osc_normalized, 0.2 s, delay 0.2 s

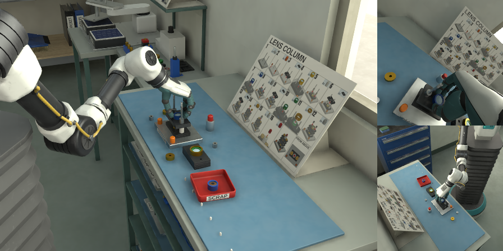R 566 -318 956, 2 -2 -100, 64 -77 3, 22, tips 15 27 124, 21 63 125, 4 66 125, -13 59 122, -28 60 109. Base. Camera -526 -709 1593, 82 27 -51, 31 -95 1

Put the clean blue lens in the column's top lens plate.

[0.000, 0.000, 0.000, 0.000, 0.000, 0.000, 0.23, -0.001, -0.018, 0.001, 0.000, 0.033, 0.001, 0.000, 0.021, 0.002, 0.000, 0.052, 0.000, 0.000, 0.050, 0.000, 0.000, 0.000, 0.000]
